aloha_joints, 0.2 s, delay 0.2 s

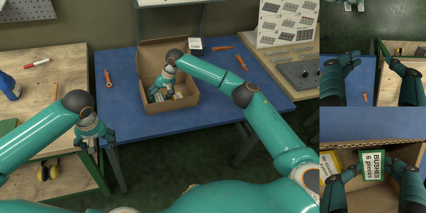R joints 110 29 -65 53 93 -85 -44, 626 22 892, -1 25 -97, -3 97 25, 46, tips 0 -33 145, 12 30 146, -12 30 146. L joints 97 98 -49 129 110 -96 -32, 381 293 993, 5 1 -100, 2 100 1, 56, tips 0 37 145, 12 -36 146, -12 -35 146. Torso joints 399. Base. Camera 23 182 1608, 60 -17 -78, -23 -97 3
[1.688, 1.718, -0.847, 2.255, 1.921, -1.676, -0.566, 0.44, 0.000, 0.037, 0.145, 0.012, -0.036, 0.146, -0.012, -0.035, 0.146, 1.921, 0.498, -1.134, 0.928, 1.622, -1.489, -0.774, 0.36, 0.000, -0.033, 0.145, 0.012, 0.030, 0.146, -0.012, 0.030, 0.146, 0.399, 0.000, 0.000, 0.000]

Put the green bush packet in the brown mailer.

[1.687, 1.717, -0.848, 2.255, 1.920, -1.675, -0.566, 0.44, 0.000, 0.037, 0.145, 0.012, -0.036, 0.146, -0.012, -0.036, 0.147, 1.899, 0.495, -1.138, 0.934, 1.610, -1.468, -0.776, 0.24, 0.000, -0.012, 0.139, 0.012, 0.014, 0.142, -0.012, 0.014, 0.142, 0.399, 0.000, 0.000, 0.000]
